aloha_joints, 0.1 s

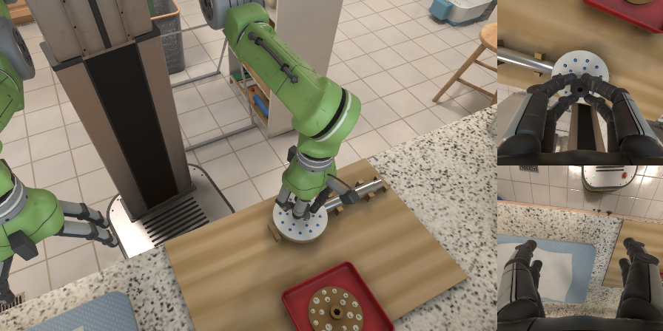R joints 9 -34 96 53 113 155 15, 441 -254 1043, 0 0 -100, 0 100 0, 126, tips 18 -74 147, 18 74 147, -18 74 147, -18 -74 147. L joints -7 -10 84 19 38 -114 143, 528 144 936, 0 0 -100, 14 -99 0, 5, tips 19 8 147, 18 -13 147, -18 -9 148, -18 14 147. Torso joints 796. Camera 759 -141 1531, -50 34 -80, 56 83 1
[-0.121, -0.174, 1.473, 0.334, 0.655, -1.997, 2.490, 0.04, 0.019, 0.008, 0.147, 0.018, -0.013, 0.147, -0.018, -0.009, 0.148, -0.018, 0.014, 0.147, 0.155, -0.586, 1.676, 0.928, 1.980, 2.714, 0.254, 1.00, 0.018, -0.074, 0.147, 0.018, 0.074, 0.147, -0.018, 0.074, 0.147, -0.018, -0.074, 0.147, 0.796]

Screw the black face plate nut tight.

[-0.119, -0.172, 1.436, 0.396, 0.682, -2.039, 2.154, 0.00, 0.018, 0.003, 0.145, 0.018, -0.004, 0.144, -0.018, 0.000, 0.144, -0.018, 0.006, 0.144, 0.155, -0.583, 1.685, 0.921, 1.966, 2.730, 0.240, 1.00, 0.018, -0.074, 0.147, 0.018, 0.074, 0.147, -0.018, 0.074, 0.147, -0.018, -0.074, 0.147, 0.792]
